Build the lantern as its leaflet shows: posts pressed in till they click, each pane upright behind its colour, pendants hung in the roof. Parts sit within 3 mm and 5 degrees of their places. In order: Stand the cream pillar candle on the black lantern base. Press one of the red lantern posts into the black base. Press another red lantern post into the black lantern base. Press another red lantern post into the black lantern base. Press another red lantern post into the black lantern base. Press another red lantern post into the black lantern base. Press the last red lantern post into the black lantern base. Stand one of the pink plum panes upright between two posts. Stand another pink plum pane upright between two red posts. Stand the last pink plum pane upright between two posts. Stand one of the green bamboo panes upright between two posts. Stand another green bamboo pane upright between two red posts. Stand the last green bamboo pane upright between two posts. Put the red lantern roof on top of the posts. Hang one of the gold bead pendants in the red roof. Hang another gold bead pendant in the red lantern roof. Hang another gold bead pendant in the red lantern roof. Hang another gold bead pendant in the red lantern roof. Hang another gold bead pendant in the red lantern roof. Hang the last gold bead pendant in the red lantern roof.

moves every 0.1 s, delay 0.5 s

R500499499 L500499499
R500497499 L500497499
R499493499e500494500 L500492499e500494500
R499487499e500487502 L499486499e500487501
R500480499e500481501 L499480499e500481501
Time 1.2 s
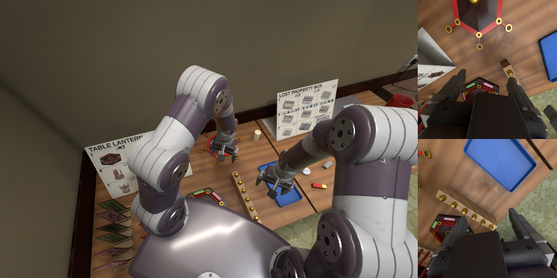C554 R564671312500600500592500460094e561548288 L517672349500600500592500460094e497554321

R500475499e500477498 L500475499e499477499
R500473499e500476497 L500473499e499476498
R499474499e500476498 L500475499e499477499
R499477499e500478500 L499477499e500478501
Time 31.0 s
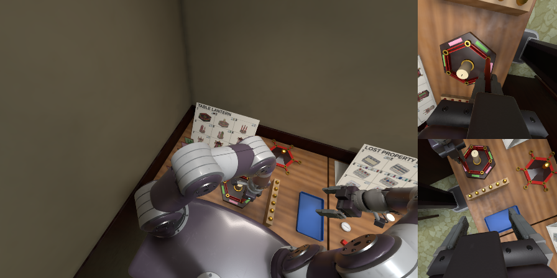C554 R614672298467591524558499582092e595566264 L547716317492600504460500408016e529593306

hold
hold
L499489499
L499477499
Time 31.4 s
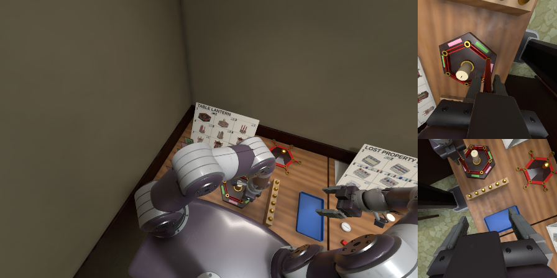C554 R614672298467591524558500582092e595565263 L547717317491600503460500408028e529595305

L499464499
L497456501
L488455507
L476462513
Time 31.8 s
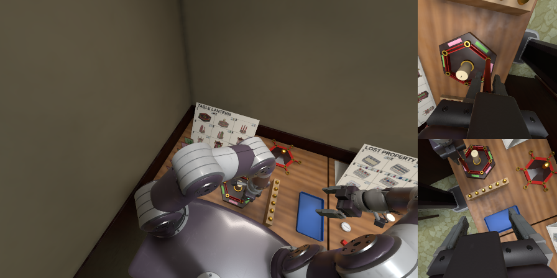C554 R614672298467591524558500582092e595565263 L547715317492600503460500408028e528593305

L464479518
L455494522
L450500526
L448500528
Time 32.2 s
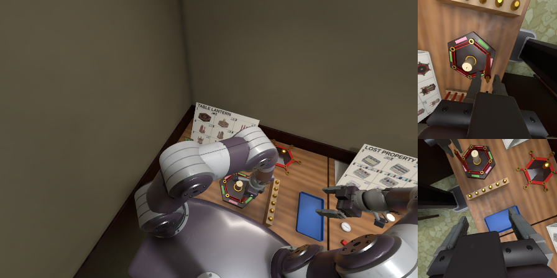C554 R614672298467591524558500582092e595565264 L545699318492600504460500408028e523578304

L450500527
L450501526
L450503523
L450504522
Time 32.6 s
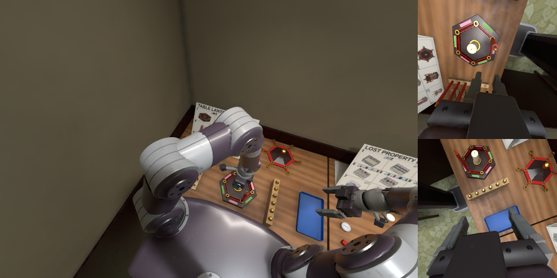C554 R614672298467591524558500582092e595565263 L528693328492600503460500408028e513571312

L450502524
L451501525
L456506523
L465513520
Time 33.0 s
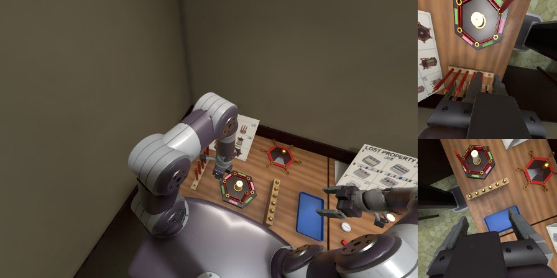C554 R614672298467591524558500582092e595565263 L507694339493600503460500408028e500570322

L479515514
L492512507
L499506502
L500501500
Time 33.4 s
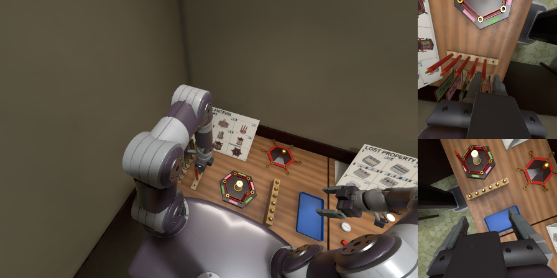C554 R614672298467591524558499582092e595565263 L488696348493600503460500408028e487572331

hold
hold
L498507499
L498516498
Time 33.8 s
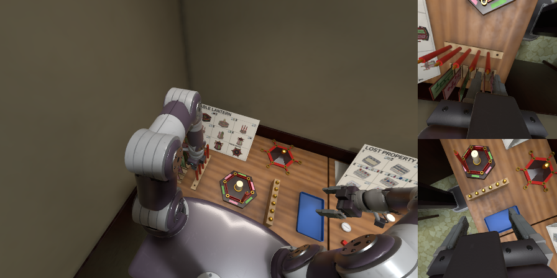C554 R614672298467591524558500582092e596565263 L483702352492600503460499408028e483576334

L498523498
L499527498
L499529499
L499528500
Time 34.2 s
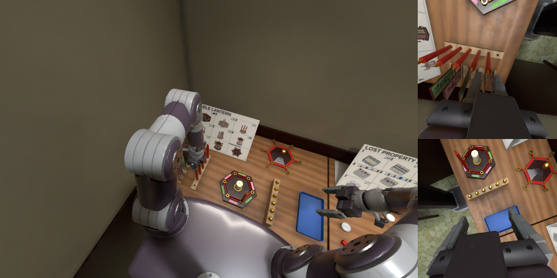C554 R614672298467591524558499582092e595565263 L483703352492600503460500408028e483578334

L498521500
L498513500
L499506499
hold
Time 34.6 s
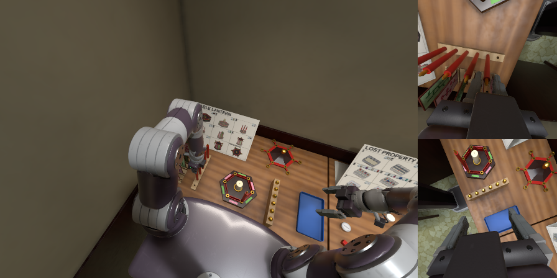C554 R614672298467591524558499582092e595565263 L482714352492600503460499408028e483589335

hold
L499499500500500500472
hold
hold
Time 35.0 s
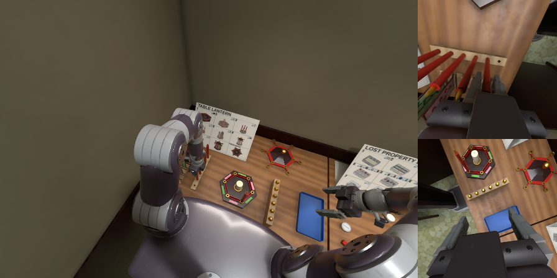C554 R614672298467591524558500582092e595565263 L482721352492600503460499408028e483596335

hold
hold
hold
hold
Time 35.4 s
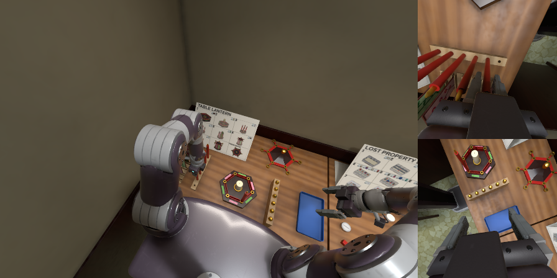C554 R614672298467591524558500582092e595565263 L482721352492600503460500408015e483596335

L499491499
L499480499
L500469498
L501461498
L504454497
L510453496
L522460493
